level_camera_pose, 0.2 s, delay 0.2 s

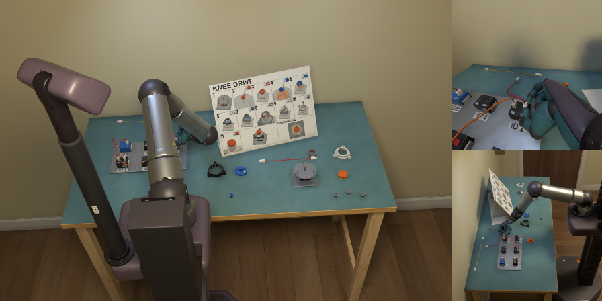R -299 1393 1398, -68 74 2, 1 -2 100, 1, tips 18 34 106, 19 57 108, 7 45 63, -10 43 56, -22 42 51. Base. Camera 1429, -5 72 69, 100 7 0
R425848599432574502501498600001t500500500i500500500m500500500r500500500l500500500 B500500500

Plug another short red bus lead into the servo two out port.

R425849599432574500499499600000t502517491i503483489
